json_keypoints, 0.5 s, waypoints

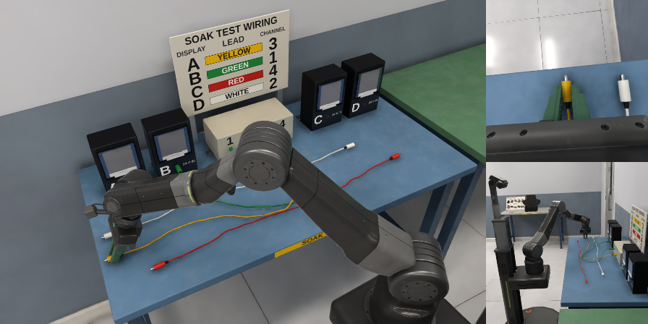R 517 570 15, 3 45 -89, 100 -7 0, 13. Base. Camera -248 545 881, 69 -33 -65, -47 -88 -5
{"arm": {"points": [513.5, 516.2, 122.5, 501.0, 571.3, 15.4, 533.5, 569.0, 15.4]}, "base": [0.0, 0.0, 0.000]}

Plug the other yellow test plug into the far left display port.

{"arm": {"points": [514.7, 514.2, 164.4, 509.4, 569.2, 57.4, 529.6, 567.5, 57.4]}, "base": [0.2, 0.0, 0.000]}
